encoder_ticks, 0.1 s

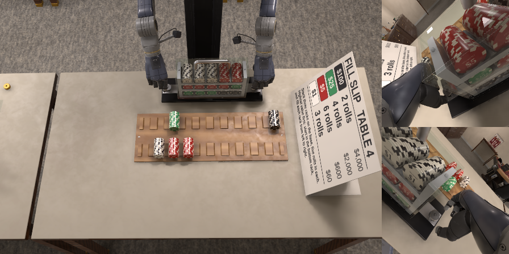R joints -4 -41 -1 126 6 -49 -12, 275 -160 58, 0 0 -100, 97 24 0, 28, tips 15 17 125, 15 76 125, 6 44 75, -10 40 66, -21 39 60. L joints -19 -45 9 123 -3 -43 16, 272 206 38, 0 0 -100, -100 0 0, 6, tips 3 -32 124, 29 -61 126, 6 -44 69, -10 -42 62, -22 -40 56. Torso joints 701. Base. Camera 1061 -5 1303, -43 -3 -90, -1 100 -3
2005,1582,2037,3487,2121,1488,1912,28,15,17,125,15,76,125,6,44,75,-10,40,66,-21,39,60,1829,1538,2156,3452,2010,1559,2236,6,3,-32,124,29,-61,126,6,-44,69,-10,-42,62,-22,-40,56,701,0,0,2048

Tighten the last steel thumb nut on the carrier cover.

2005,1582,2036,3487,2120,1488,1912,28,15,17,125,15,76,125,6,44,75,-10,40,66,-21,39,60,1828,1538,2157,3451,2011,1560,2235,3,-1,-33,124,32,-60,126,6,-44,70,-10,-42,62,-21,-40,56,701,0,0,2048
